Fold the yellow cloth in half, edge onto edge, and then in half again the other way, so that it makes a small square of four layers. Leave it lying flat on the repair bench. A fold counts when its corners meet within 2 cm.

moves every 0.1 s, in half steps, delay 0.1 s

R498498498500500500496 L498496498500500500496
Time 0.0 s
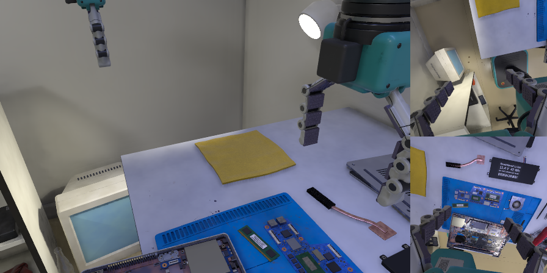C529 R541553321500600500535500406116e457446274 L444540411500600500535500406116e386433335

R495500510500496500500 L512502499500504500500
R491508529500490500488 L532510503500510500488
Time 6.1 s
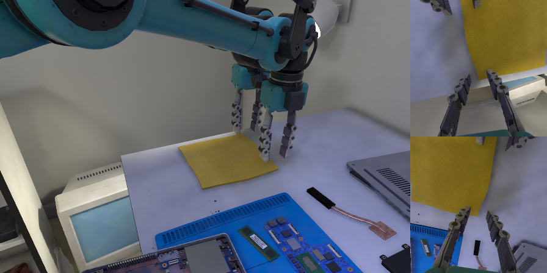C529 R538591391494600498593506535040e473500315 L525591425494600498407494465040e451479376

R494524495 L494522497
R496516496498500502491 L496516498500502502491
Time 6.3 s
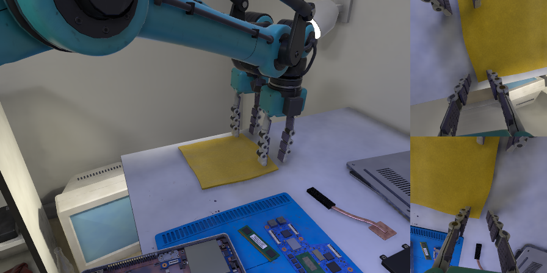C529 R537594391492600497593508535040e473501315 L525594425493600497407492465040e451481377

R494506495 L494506497
R491500493500500500482 L490500495500500502482
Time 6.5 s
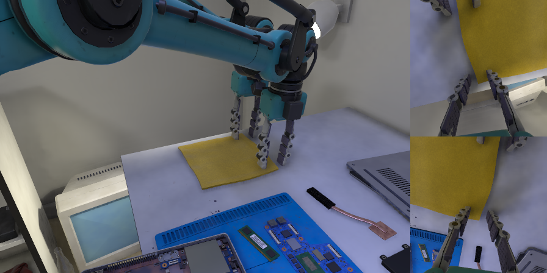C529 R537595391492600497593509535040e474503316 L524595425492600497406492466034e452482377

R487500493 L488498495
R489500493500500500490 L489500493500500500490
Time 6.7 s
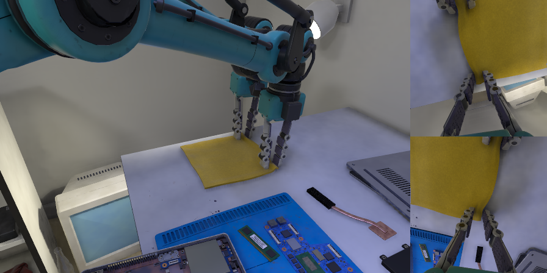C529 R536595390492600497593509535022e473503316 L524595424492600497406491466021e452482377

R486500495500500500500 L487500493
R486500495500500500494 L487500493500500500494
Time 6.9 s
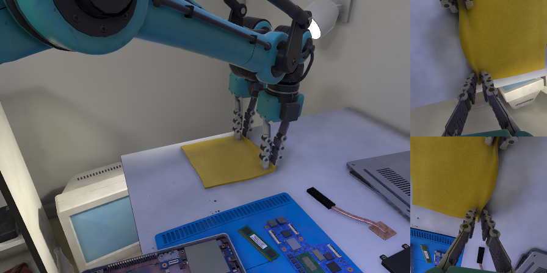C529 R535596390492600497593509535012e473501316 L523596424492600497406491466012e452482377

R487500493500500500494 L486500495500500500494
R489502493 L486502495
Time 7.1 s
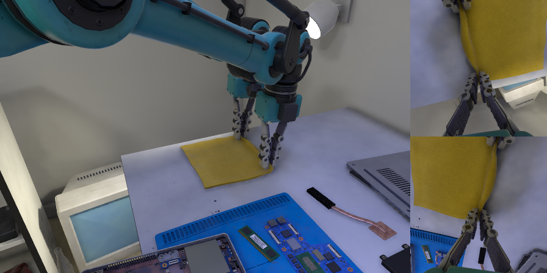C529 R534596390492600497593509535005e473500316 L522596423492600497406491466005e451481377

R490502495
hold
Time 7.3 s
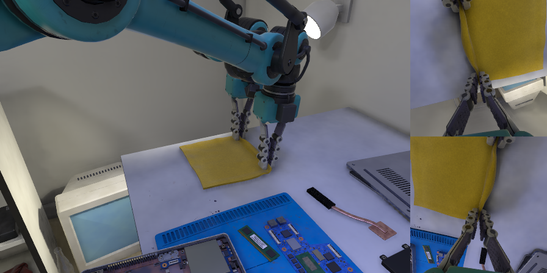C529 R534596389492600497593509535005e472499315 L521596423492600497406491466005e451480377

R496502498500500500490 L498502498502500500490
hold
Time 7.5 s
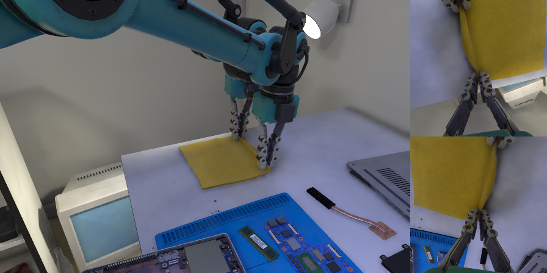C529 R533596389492600497593509535005e472498315 L520596423492600497406491466004e451480377

hold
R496484498502500496500 L496486498503500494500
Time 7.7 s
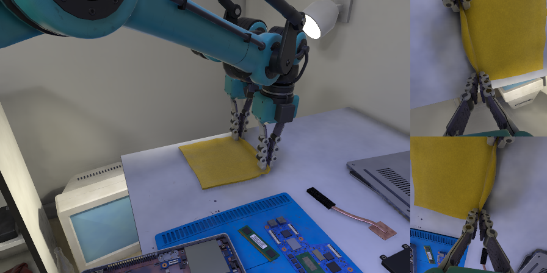C529 R533596389492600497593509535004e472498315 L520596423492600497406491466004e451479377

R490464495505502488500 L490466495503500488500
R475440492506502480500 L475444492506502480500
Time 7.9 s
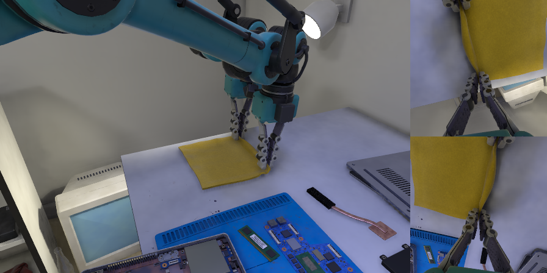C529 R533596389492600497593508535004e472497315 L520595423492600497406492466004e450479376

R457424484508504475500 L459430484508502477500
R436424476509504473500 L440430476511504473500
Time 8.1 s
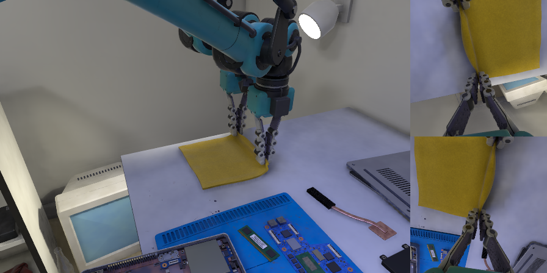C529 R531590389499600499594501534004e469489314 L518590423499600499406499466004e447473375

R421436469511504471500 L426440471511504471500
R409458465509504471500 L416460470511504471500
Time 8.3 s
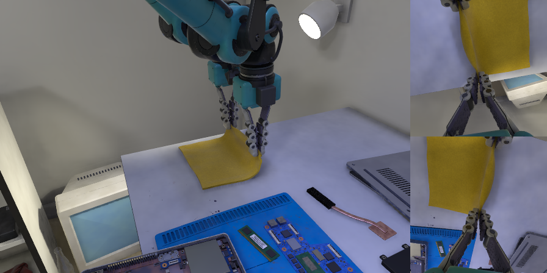C529 R527585387505600502594494533004e464478311 L515586421505600502406505467004e441464372

R403478465509504471500 L408478469509504471500
R403502465509504471500 L410502470509504471500
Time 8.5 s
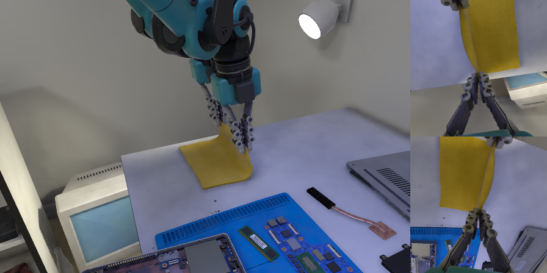C529 R517580384517598505593483531004e457467308 L506581418516599505407517469004e434456369

R407522467509504471500 L412520470509504471500
R422540473509504471500 L428536473511504471500
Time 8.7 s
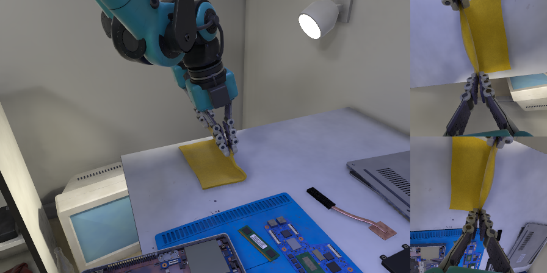C529 R509581381525596508592473529004e451461306 L498582416525596508408526471004e428451368

R442548479508504475500 L446544479508504475500
R465548487506502482500 L467542487506502480500
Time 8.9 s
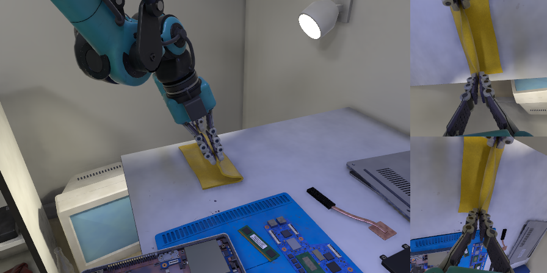C529 R502585379534593510589464527004e446459306 L492585413534593510411536473003e426450368

R483540490503502490500 L483536492503502490500
R492524495 L492520495
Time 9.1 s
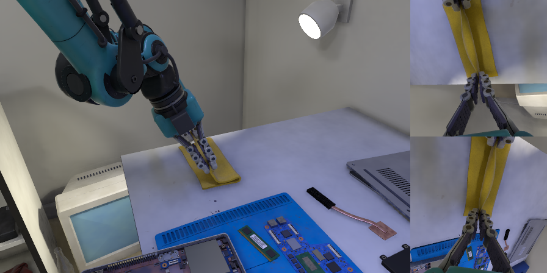C529 R499589378539591511588459526004e444460309 L489590413540591511413541474003e426452371

L496508498
R498500498500500498500
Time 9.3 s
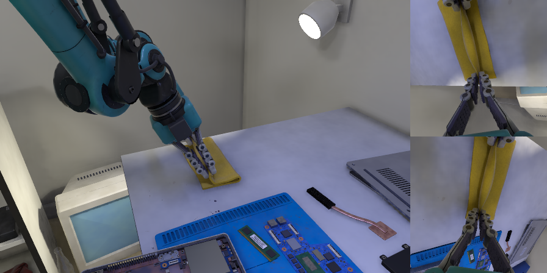C529 R499592378540591511587459526004e445462310 L489592412540591512413542474003e428454373

hold
hold
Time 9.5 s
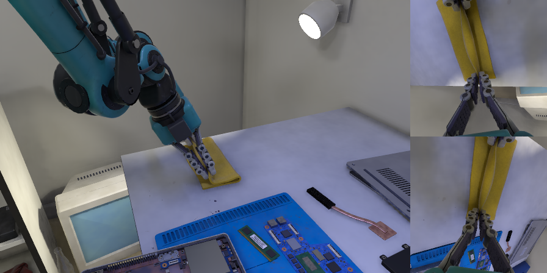C529 R499592378540591511587458526004e445462311 L488592412540591512413542474003e428454373

hold
R498496498502500500513 L500496498500500498513
hold
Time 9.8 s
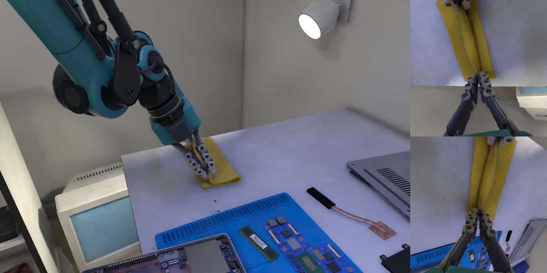C529 R499592378540591511587458526004e444462311 L488592413540591511413541474003e428454373

hold
hold
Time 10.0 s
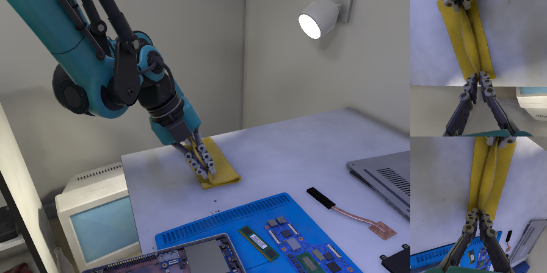C529 R499592378540591512587458526008e444462311 L488592412540591511413542474013e428454373

R498496496500500500515 L498494498502500500515
R494486495 L494486495
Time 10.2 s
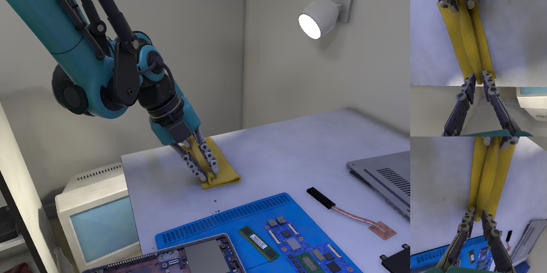C529 R499592378540591512587458526017e444462311 L488592412541591511413542474017e428454373

R491476493500500500511 L491476493500498500506
R489464487497498508500 L489464487498488500500
